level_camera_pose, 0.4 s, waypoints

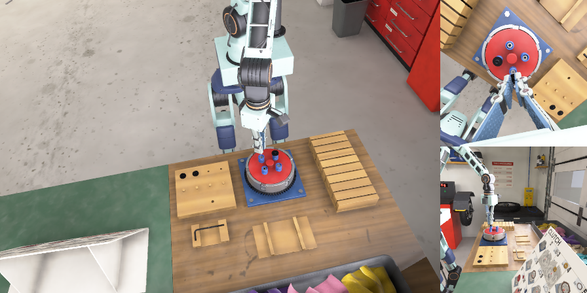R 25 749 593, 0 100 0, -47 0 -88, 8. Base. Camera 903, -10 77 62, 99 13 0
R506687398500600500453500412008 B500500500

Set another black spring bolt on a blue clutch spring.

R507692398501600500454500411000
